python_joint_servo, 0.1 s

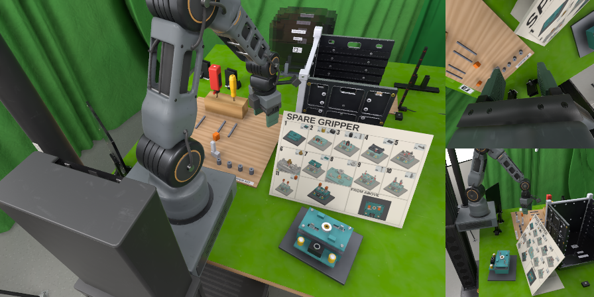R joints 19 14 127 -4 35 24, 405 -124 269, 6 -6 -100, -64 -77 1, 60. Torso joints 592. Base. Camera -291 -300 851, 63 31 -71, 37 -93 -7
arm.servo_j([0.328, 0.238, 2.210, -0.063, 0.619, 0.420])
arm.gripper.move(0.060)
torso.move(0.592)
base.move(0.000, 0.000, 0.000)

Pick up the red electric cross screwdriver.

arm.servo_j([0.190, 0.296, 2.120, -0.056, 0.634, 0.456])
